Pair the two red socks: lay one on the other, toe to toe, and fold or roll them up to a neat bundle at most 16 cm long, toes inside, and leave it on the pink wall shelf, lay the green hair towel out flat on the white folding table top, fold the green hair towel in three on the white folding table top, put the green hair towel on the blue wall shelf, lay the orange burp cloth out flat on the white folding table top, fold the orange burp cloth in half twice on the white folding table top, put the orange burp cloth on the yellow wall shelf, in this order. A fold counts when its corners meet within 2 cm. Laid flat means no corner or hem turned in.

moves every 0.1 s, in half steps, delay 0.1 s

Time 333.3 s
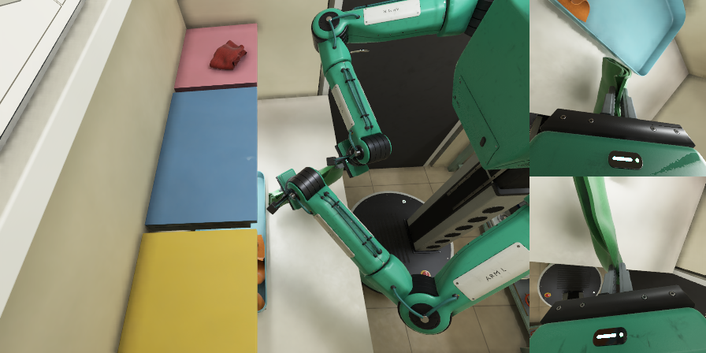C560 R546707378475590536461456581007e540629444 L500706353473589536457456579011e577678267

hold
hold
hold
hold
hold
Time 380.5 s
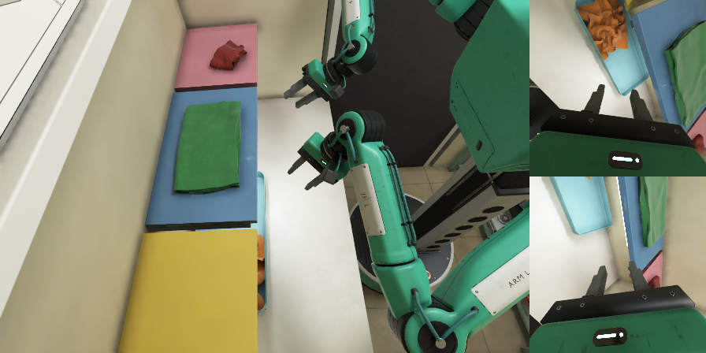C560 R508654401424565502435424501042e560586487 L510659337448585499430458557048e561646255

R502546502e498550500 L504546499e500548502
R504542499e500546500 L504542499e500544502
R504542499e498546500 L504542501e498544502
R502540500e500546500 L502542502e498544502
R502542500e500548500 L502542500e498546502
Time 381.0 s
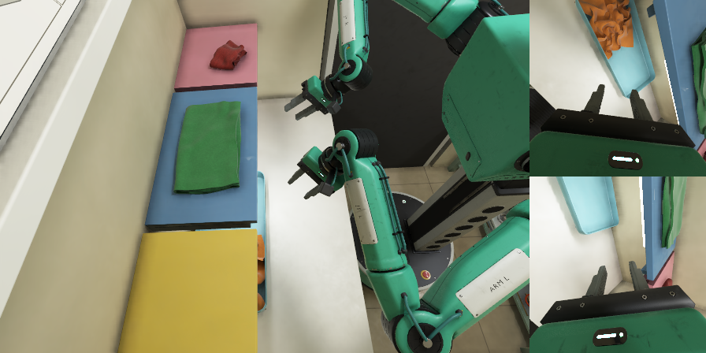C560 R508667401424565502435424501042e559598487 L510672337448585499430458557048e561659254

R502540500e500546500 L502540500e498544502
R502530500e502538502 L502530500e497538503
R502512500
hold
hold
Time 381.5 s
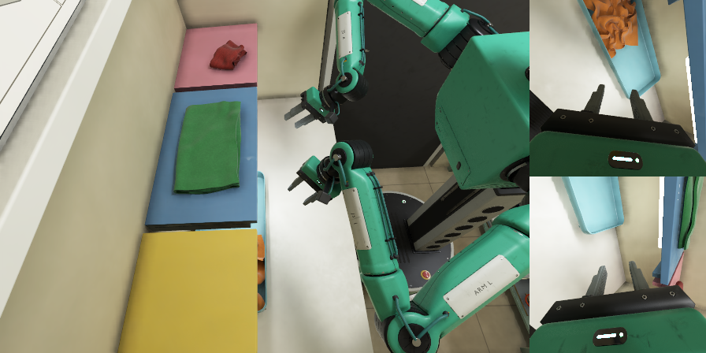C560 R508676401424565502435424501042e560608487 L510680337448585499430458557048e561668255

R504502501
L502502500
hold
L500502500
L496506501497506503500e501512504
